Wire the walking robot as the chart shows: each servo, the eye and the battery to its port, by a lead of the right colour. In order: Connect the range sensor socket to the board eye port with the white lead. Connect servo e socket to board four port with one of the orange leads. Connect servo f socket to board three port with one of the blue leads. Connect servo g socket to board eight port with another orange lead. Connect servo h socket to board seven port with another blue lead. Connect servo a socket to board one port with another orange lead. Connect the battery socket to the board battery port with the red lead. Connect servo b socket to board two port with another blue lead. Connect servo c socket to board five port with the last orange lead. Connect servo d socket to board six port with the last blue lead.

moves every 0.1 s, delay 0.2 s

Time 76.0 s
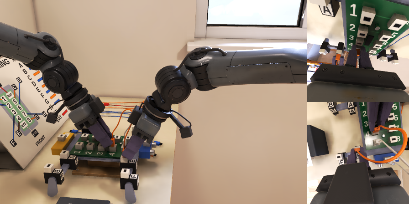C523 R481605412451587505510500599013e577531364 L469605427551586494512500599013e393511380

R501497500 L499499500
hold
hold
hold
hold
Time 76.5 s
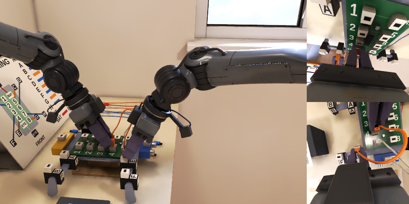C523 R481605412451587505511501599013e577531364 L469605427549587494512500599013e393511380

L499498500
hold
hold
R501499500 L499500500
R501500499500500500514 L499502500499500500514
R501500499500500500512 L499502500499500500512
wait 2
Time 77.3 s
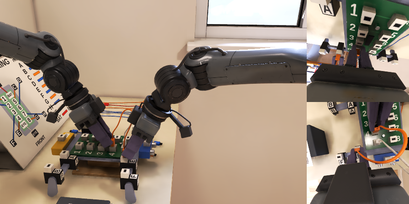C523 R481605412451587505511500599013e577531364 L469605427550587494512500599013e393511380

R500500500
hold
hold
hold
R502496500 L498496500
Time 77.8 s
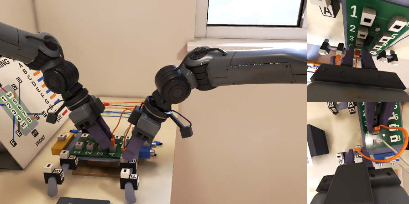C523 R482605412451587505511501599025e577531364 L468606427549587494512501599025e393511380

R504490500500500500505 L496490500501500500505
R507482499 L492482501
R509475498500500500504 L489477502500500500504
R511475498 L487476502
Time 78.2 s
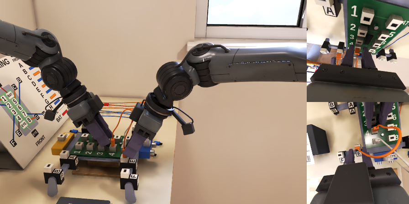C523 R483602412451587505511501599025e578531364 L467603427549587495512500599025e392510380

R514479499 L488478501
R517485499 L489482500499501501500
R521488500 L489485501
R525491500500500501500 L488487502
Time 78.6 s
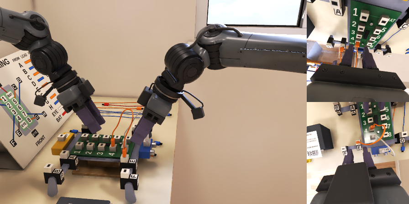C523 R488592411451587505511500599029e584530364 L462593427549587494512500599029e386504378

R528493499 L488489501
R531495498 L488492501
R532497499 L489494502500500501500
R526499499 L491497502
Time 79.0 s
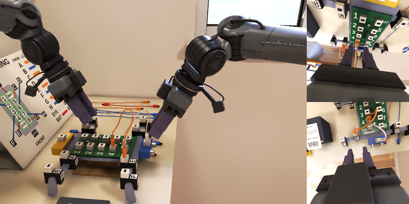C523 R500588411451587505511500599029e593529361 L456587428548587494512500599029e382500378

R517500499 L495499501
R507500499 L497500500
hold
R500500500
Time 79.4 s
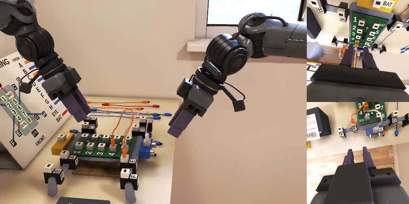C523 R510587410451587505511500599029e601527358 L453586429548588494512500599029e381498377

hold
B501500500
B507499500
B518498500
L501499503 B530497500
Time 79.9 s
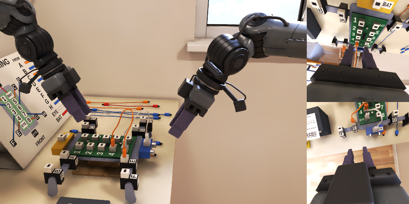C523 R510587410451587505511500599029e601527358 L453586429547588494512501599029e380498377

B541496499
B550496499
B557495499
B561494500
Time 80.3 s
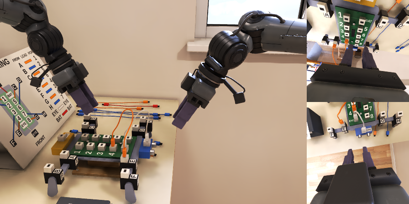C523 R513587424451587505511500599029e604527370 L456586443548588494512500599029e383498389

B563494500
B562494499
B559494499
B553495499
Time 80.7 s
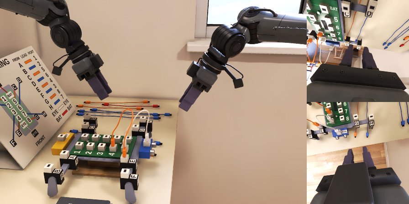C523 R520587451451587505511500599029e610527396 L463586470548588494512500599029e389498415

B545496500
B536497500
B525498500
B512499499
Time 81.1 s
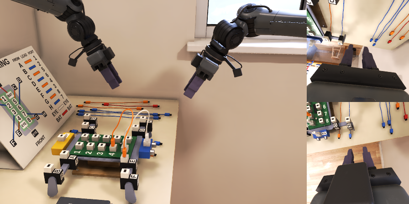C523 R525587474451587505511500599029e615527419 L468586492547588494513500599029e395498439

hold
hold
hold
hold
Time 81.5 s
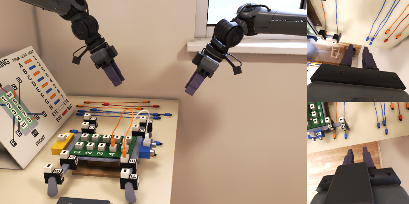C523 R526587478451587505511501599029e617527425 L469586497547588493513501599029e396498446

hold
hold
R500501501500500500504 L496500499500500501500
R499502502 L491500498501501503500
R497504504 L483501496501501505500
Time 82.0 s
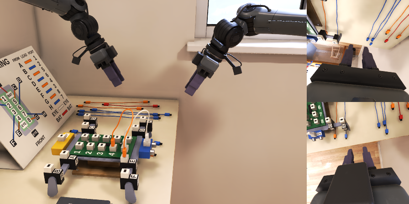C523 R526587478451587505511500599029e617527425 L469586497547588493513500599029e396498446

R497506505 L477503494501501507500
R496507507500500500504 L471506493501502509500
R496508507 L468509492502503510500
R496508507 L469510492502503510500
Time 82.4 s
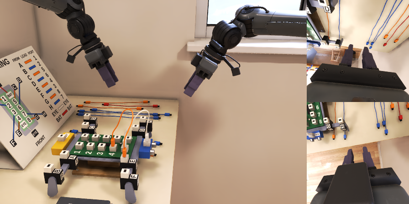C523 R525589480451587505511500599033e616527426 L462587495541591494514500599029e394495444

R497508507 L470511491502502511500
R497508508 L472512492502502511500
R497508507500500500503 L474513493502502510500
R497508507 L476514493502502509500
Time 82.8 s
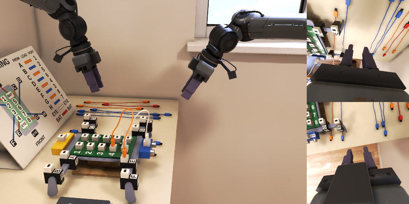C523 R523593483451587505511501599033e613527428 L448591492526596496518500598029e391492442

R497508507501500500495 L479515493501502508500
R496508507 L480518492501502508500
R496508507500500500496 L482521492501501507500
R497508507500500500506 L482525493501501506500
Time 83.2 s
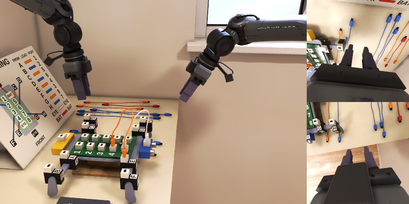C523 R522596486451587505511500599036e610527430 L438597489512599497521500598029e390491440

R497508508 L482527494502502505500
R496507506 L485527493501501505500
R496506505 L489524495501501505500
R498505505 L494518496
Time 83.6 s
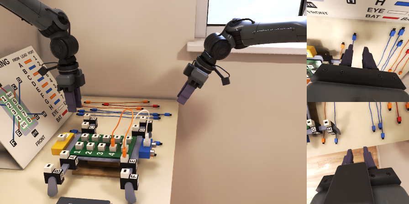C523 R520600489451587506511500599032e607527432 L430608485503600499524500597029e391494438

R500503503 L497511497501500502500
L498504499
R500500500
hold
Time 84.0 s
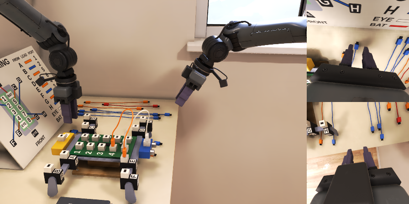C523 R519602491450587506511500599032e605527433 L426616483498600500524501597029e393498438

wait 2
L500504499
L500508498
L501512498500501500500
L501513499500501500503
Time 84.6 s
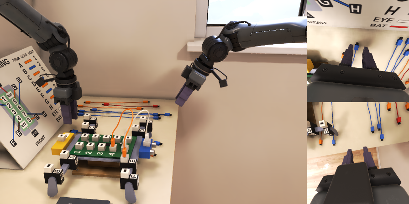C523 R519602491450587506511500599032e605527433 L426617483497600500524500597029e393499438

L501514499499501500500
L501514499
L501512500500501499500
L501509499500501500495
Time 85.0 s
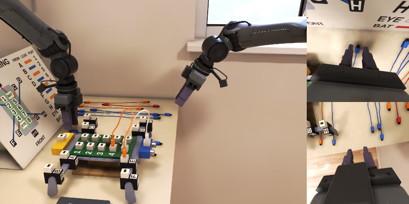C523 R519602491451587506511500599032e605527433 L426623482497600499525501597030e395502438

hold
L500501500
L499500500501500500505
hold
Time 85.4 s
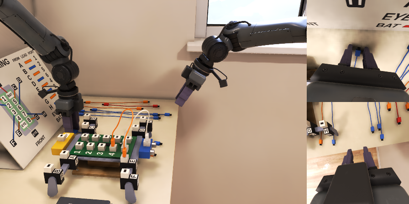C523 R519602491451587506511500599032e605527433 L427627482498600499527501596032e397504439

L500500500
hold
hold
hold
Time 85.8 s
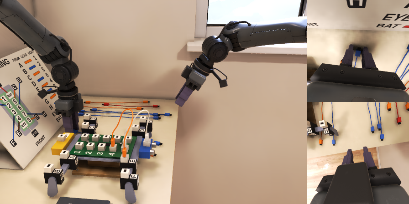C523 R519602491450587506511500599032e605527433 L426627482498600500527501596027e397504439

L500500500500500500473
hold
hold
hold
hold
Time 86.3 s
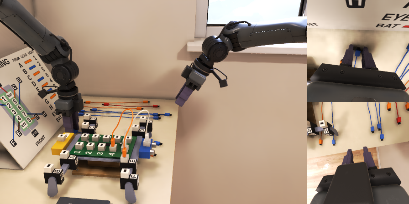C523 R519602491450587506511500599032e605527433 L427627482498600500527501596025e397504439

hold
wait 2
L500500502500499500500
L501499506500498500500
L502499510500497500500
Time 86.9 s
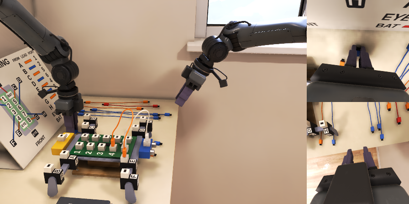C523 R519602491450587506511500599032e605527433 L427627482498600500526501596013e397504439

L503499513500497500500
L504499515500497500500
L503499515500496500500
L503500514499496500500
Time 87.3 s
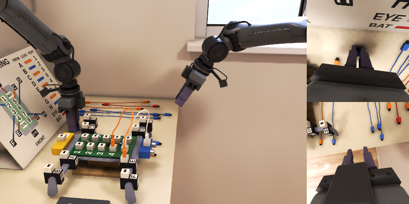C523 R519602491451587506511500599032e605527433 L427626487498600500522501597013e399505440

L504501514500496500500
L504501514500496500500
L504501512500497500500
L503500511500497500500
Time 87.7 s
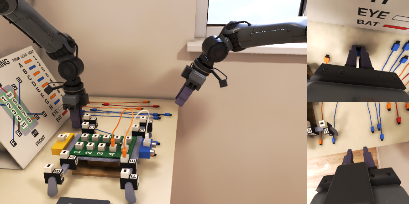C523 R519602491451587506511500599032e605527433 L429627493498600499516501599013e403507444

L502501507
L501501503
L501500501
hold
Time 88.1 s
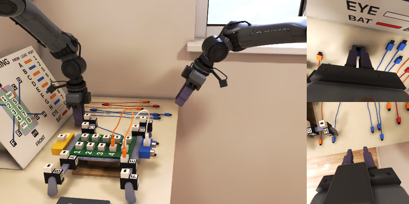C523 R519602491451587506511500599032e605527433 L430627497498600499513501599013e406509447

hold
L500500500500500500514
hold
hold
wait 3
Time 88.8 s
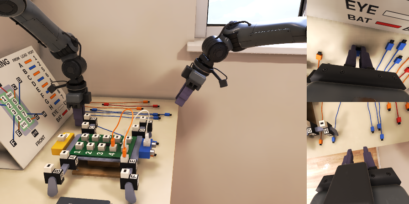C523 R519602491450587506511500599032e605527433 L430627497498600499513501599023e406509447

hold
hold
L500500500500500501500
L500500500501500503500
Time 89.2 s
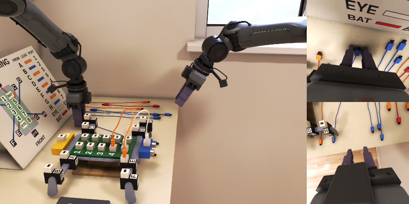C523 R519602491450587506511500599032e605527433 L430627497498600499513501599027e406509447

L500499500501500506500
L500498500501500508500
L500497501501500510500
L500497501501500512500
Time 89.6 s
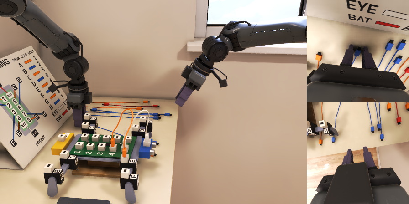C523 R519602491450587506511500599032e605527433 L430627497493600500513501599027e406509447

L500498500502500513500
L501498500502500513500
L501497499501500512500
L501497500501500512500
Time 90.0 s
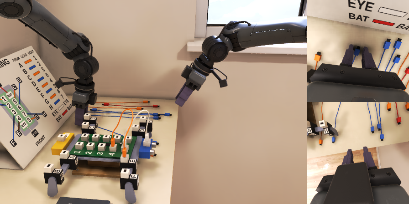C523 R519602491451587506511500599032e605527433 L430626498476597502513501599027e409511449

L500498500502500513500
L501499500502500513500
L501499499501500512500
L501499500501500512500
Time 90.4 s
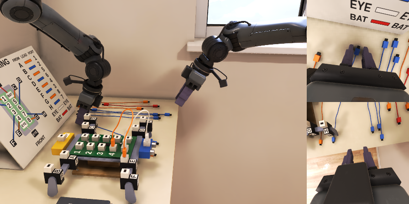C523 R519602491451587506511500599032e605527433 L431624498459591504512501599027e415514451

L500499500502500513500
L501499500502500513500
L501499500502499512500
L501499500501500512500
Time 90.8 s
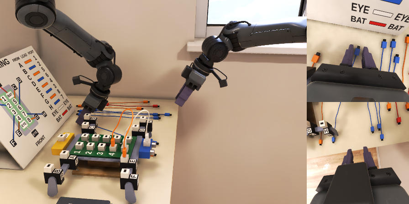C523 R519602491451587506511500599032e605527433 L431624498442581506512501599027e423518453

L501498500501500513500e526507507
L501499500502500513500
L501500500502500512500
L501500499501500512500
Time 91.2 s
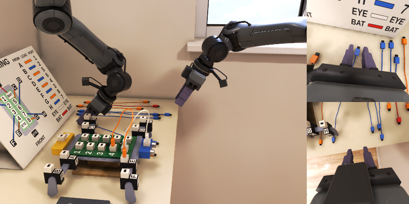C523 R519602491450587506511500599032e605527433 L431624497428569508512501599027e433522456

L501499500501500511500
L502499500502500510500
L501500500501500507500
L500500500500500504500
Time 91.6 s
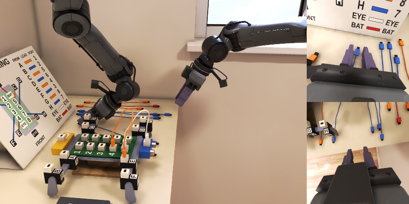C523 R519602491451587506511500599032e605527433 L431623497417555509511501599027e445524457

hold
L500500500
hold
hold
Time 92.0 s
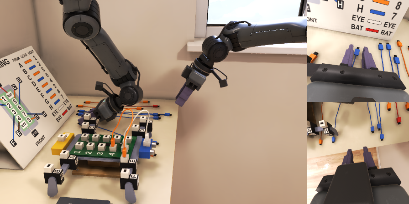C523 R519602491451587506511500599032e605527433 L431623498413548509511501599027e450525457

hold
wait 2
L500501499
hold
hold
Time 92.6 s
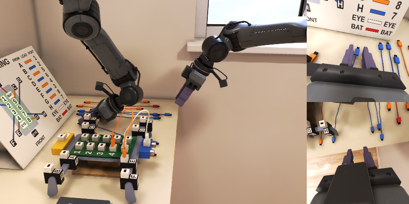C523 R519602491450587506511500599032e605527433 L432623497413548509511501599027e450525457

hold
L499500500
L499501500500501500500
L498502500500502501500
hold
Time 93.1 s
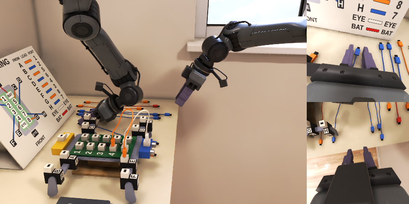C523 R519602491450587506511500599032e605527433 L431624497413548510511501599027e450525457

hold
hold
hold
L500500500500500500473
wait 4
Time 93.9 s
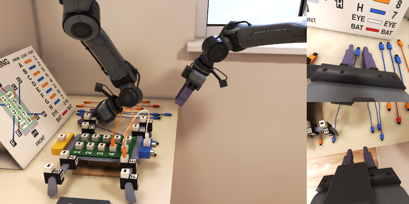C523 R519602491450587506511500599032e605527433 L431624497413548511513501599027e450525457

hold
hold
hold
L500498500500500499500
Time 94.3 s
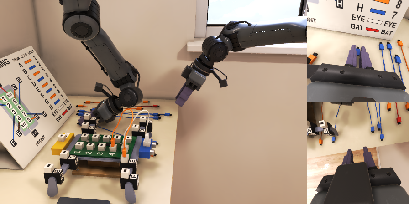C523 R519602491450587506511500599032e605527433 L431624497413548511513501599013e450525457

L500495500500500497500
L500490501499500495500
L500487501499500493500
L500487501499500492500
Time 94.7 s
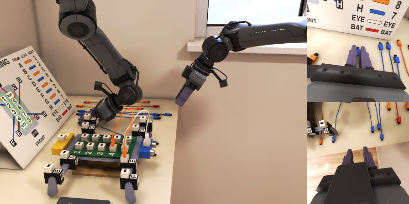C523 R519602491450587506511500599032e605527433 L431623497414551511513501599013e447525457

L499490500499500491500
L500492500499500490500
L500493501499500490500
L501494501498500490500
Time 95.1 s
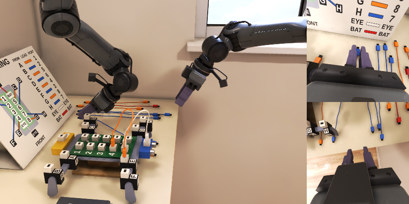C523 R519602491450587506511500599032e605527433 L431617498422562511514500599013e436524455

L501494501498499490500
L500495501499499490500
L500496501499500490500
L501497500498500490500
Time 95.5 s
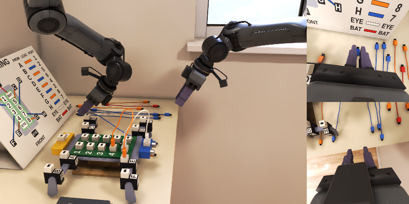C523 R519602491450587506511500599032e605527433 L432615498432573509513500599013e428521453

L501497500498500489500
L501496501499500489500
L501495501499500490500
L502494500498500490500
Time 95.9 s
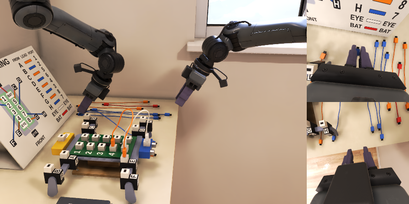C523 R519602491450587506511500599032e605527433 L432613498445583507513500599013e419518451

L502493500498500490500
L501493499499500490500
L501493499499500490500
L502492499499500489500
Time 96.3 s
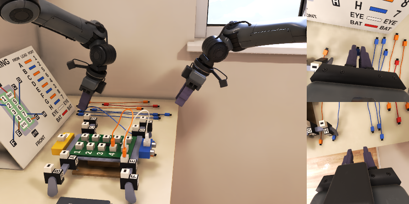C523 R519602491450587506511500599032e605527433 L433610498458591505514500599013e412514449

L502492500499500489500
L501491500498500490500
L502491500498500490500
L503490500498500490500
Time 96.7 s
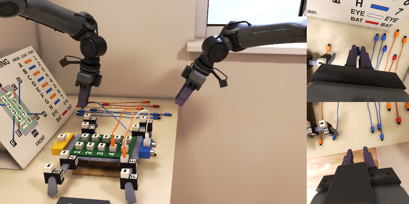C523 R519602491450587506511500599032e605527433 L434607498473596504514500599013e406510446

L502489500499500490500
L502488500499500490500
L502487500498500489500
L503485500498500489500
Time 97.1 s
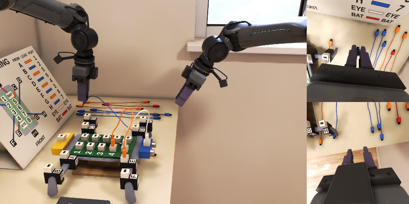C523 R519602491450587506511500599032e605527433 L435602498488599502514500599013e401506443

L504482500499500490500
L506480499499500490500
L507478498498500490500
L508477498498499490500
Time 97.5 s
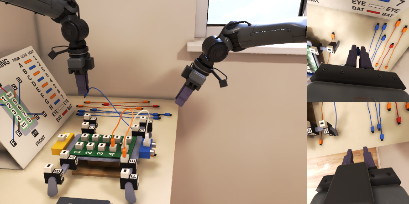C523 R519602491450587506511500599032e605527433 L437594498503600500514500599013e396501441

L509477499498499489500
L510477498498500489500
L512476498499500490500
L514478498499500491500
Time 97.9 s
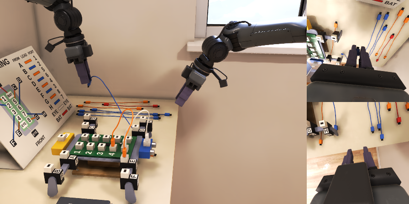C523 R519602491450587506511500599032e605527433 L440584497519598497513500599013e392496439

L514482498499500492500
L510487499499500494500
L506492499499500496500
L503496500
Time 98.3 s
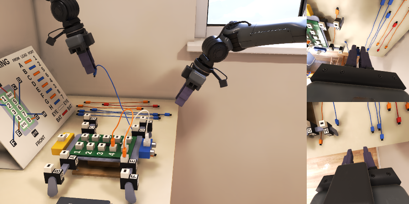C523 R519602491450587506511500599032e605527433 L446575496531595496513500599013e389493438

L501499500
hold
hold
hold
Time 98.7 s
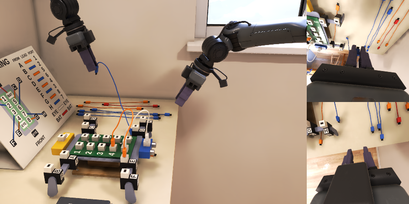C523 R519602491450587506511500599032e605527433 L447574496534594496513500599013e389492438

hold
hold
L502497500e498495502
L503493500500500499500
